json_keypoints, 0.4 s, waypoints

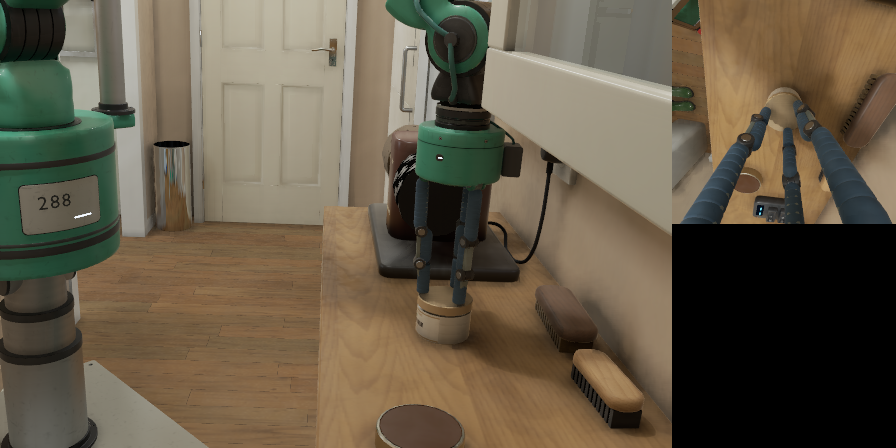R 883 161 70, 0 0 -100, -15 99 0, 42. Camera 1340 -518 397, -66 69 -30, 71 70 4
{"arm": {"points": [883.4, 161.7, 189.6, 887.9, 131.0, 69.7, 878.5, 191.9, 69.6]}}

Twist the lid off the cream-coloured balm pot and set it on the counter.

{"arm": {"points": [883.3, 161.7, 188.9, 891.3, 108.7, 68.9, 874.9, 214.7, 68.9]}}
